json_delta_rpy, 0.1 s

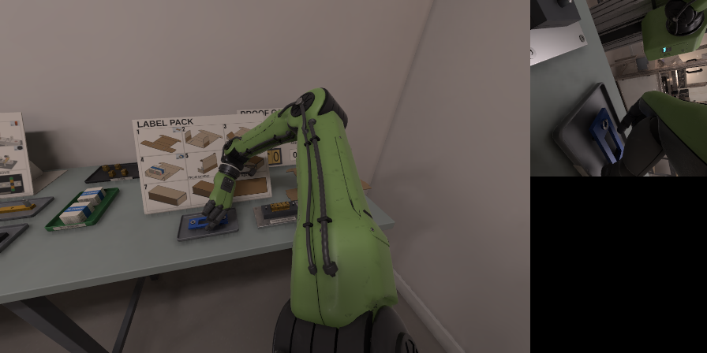R 458 -346 24, 45 44 -78, -70 71 0, 32, tips 15 14 125, 15 79 126, 6 43 74, -10 40 66. Base. Head -58 31. Camera 97 -77 425, 45 -73 -52, -85 -52 0

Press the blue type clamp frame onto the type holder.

{"arm": {"grip": 0.26, "thumb": {"thumb_x": 0.0, "thumb_y": 1.0, "thumb_z": 0.0}, "index": {"index_x": 0.0, "index_y": -1.2, "index_z": 0.0}}}
